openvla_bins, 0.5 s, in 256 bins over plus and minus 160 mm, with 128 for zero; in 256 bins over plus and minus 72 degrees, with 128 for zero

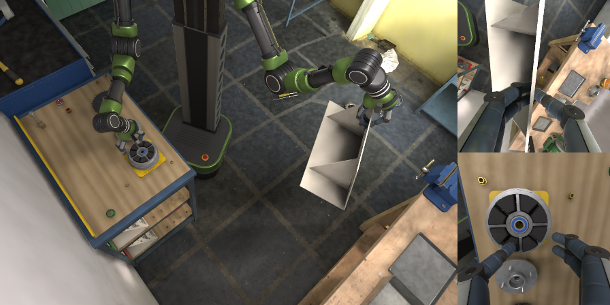R -427 -29 1327, -11 54 83, -69 56 -45, 58, tips 0 -38 145, 12 37 146, -12 37 146. L 461 -96 978, 14 52 84, 91 27 -32, 0, tips 0 6 145, 12 -8 146, -12 -8 146. Base. Camera 2176, 7 -44 -89

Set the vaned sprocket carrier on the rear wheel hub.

93 56 168 134 156 172 118 128 128 128 128 128 128 128 128 128 128 128 128 128 128 128 0 128 128 128 128 128 128 128 128 128 128 128 128
